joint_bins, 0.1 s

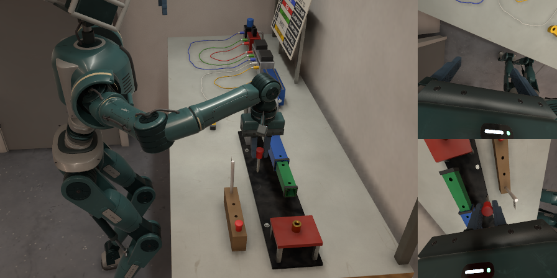R joints 119 67 -106 79 -81 102 -71, 465 -470 225, 0 0 -100, -99 15 0, 22. L joints 9 129 0 93 129 -98 3, 334 471 345, 0 0 -100, 0 -100 0, 110. Torso joints 379. Base. Camera 107 -1349 943, 19 79 -58, 97 -23 0

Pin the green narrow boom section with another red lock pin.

125 112 130 107 130 130 123 28 128 128 128 128 128 128 128 255 128 128 128 128
